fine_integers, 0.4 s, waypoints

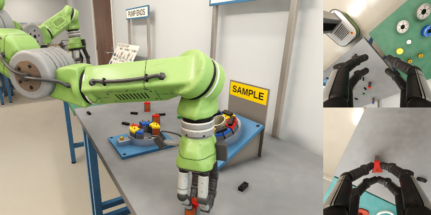R 402 -514 934, 4 -6 -100, 81 59 0, 10, tips 18 -13 145, 18 13 145, -18 5 142, -18 -6 142. L 387 457 1080, 11 -9 -99, 64 77 0, 40, tips 18 28 147, 18 -28 147, -18 -28 146, -18 28 147. Base. Camera 143 -831 1263, 46 83 -31, 87 -48 -1
40243,-51443,93361,13979,27460,-492,1002,1833,-1271,14535,1842,1332,14503,-1842,455,14220,-1842,-551,14225,38726,45693,108000,10254,28298,-697,4034,1846,2816,14658,1842,-2818,14658,-1842,-2795,14649,-1842,2806,14686,0,0,0

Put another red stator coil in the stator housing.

41776,-44402,95589,14790,27036,-550,0,1833,1186,13185,1842,-2062,12505,-1842,-2096,12572,-1842,2100,12575,38704,45732,107980,10254,28299,-712,4020,1846,2825,14656,1842,-2830,14652,-1842,-2806,14643,-1842,2735,14684,-17,1,0
